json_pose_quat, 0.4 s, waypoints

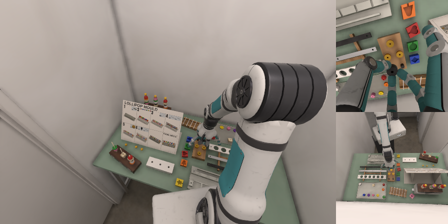R 442 -99 165, 4 -1 -100, 100 -7 4, 19, tips 0 -16 145, 89 -29 145, 11 15 146, -11 15 146, -89 -29 145. Base. Camera 22 175 878, 69 -10 -72, -14 -99 0
{"arm": {"position": [0.442, -0.099, 0.165], "rotation": [0.016, 0.733, 0.680, 0.009], "gripper": 0.019, "thumb": [0.000, -0.016, 0.145], "index": [0.089, -0.029, 0.145], "middle": [0.011, 0.015, 0.146], "ring": [-0.011, 0.015, 0.146], "little": [-0.089, -0.029, 0.145]}, "base": [0.000, 0.000, 0.000]}

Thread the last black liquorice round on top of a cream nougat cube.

{"arm": {"position": [0.418, -0.002, 0.183], "rotation": [0.009, 0.705, 0.709, 0.007], "gripper": 0.005, "thumb": [0.000, -0.008, 0.141], "middle": [0.006, 0.009, 0.143], "ring": [-0.006, 0.008, 0.142]}}
